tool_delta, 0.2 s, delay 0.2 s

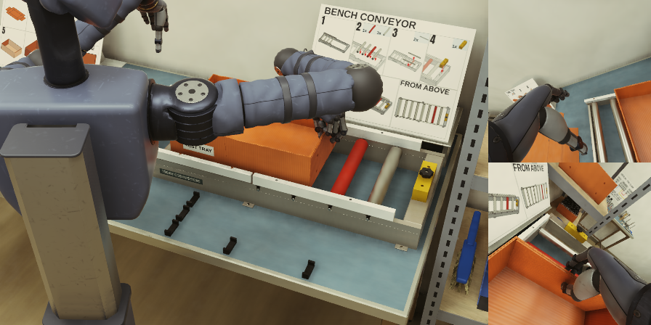R 194 973 1342, 0 100 0, 91 0 -41, 17, tips 15 31 124, 23 63 126, 6 63 125, -10 40 66, -22 39 60. L -236 798 1553, 0 100 0, -3 0 -100, 96, tips 15 12 123, 21 -106 124, 4 -106 125, -13 -107 122, -28 -104 102. Base. Camera 1132, -1 62 79, 100 2 0

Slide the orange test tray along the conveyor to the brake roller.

R500511500500500500499t501501500i500500500m500500500r500500500l500500500 B500500500
